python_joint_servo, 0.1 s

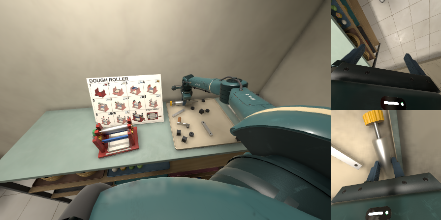R joints 71 46 -89 42 -95 61 -67, 589 -497 30, 19 -9 -98, 88 -42 21, 33. L joints 96 102 -82 129 -83 101 -123, 275 419 253, 0 0 -100, -50 87 0, 110. Torso joints 448. Base. Head -31 43. Camera 100 -43 561, 62 -38 -69, -52 -86 0
right.servo_j([1.235, 0.800, -1.549, 0.730, -1.653, 1.058, -1.165])
right.gripper.move(0.033)
left.servo_j([1.670, 1.786, -1.436, 2.248, -1.441, 1.760, -2.144])
left.gripper.move(0.110)
torso.move(0.448)
base.move(0.000, 0.000, 0.000)
head.move(-0.542, 0.755)

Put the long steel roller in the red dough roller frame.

right.servo_j([1.304, 0.880, -1.556, 0.881, -1.684, 1.125, -1.091])
right.gripper.move(0.000)
left.servo_j([1.670, 1.788, -1.437, 2.248, -1.441, 1.759, -2.146])
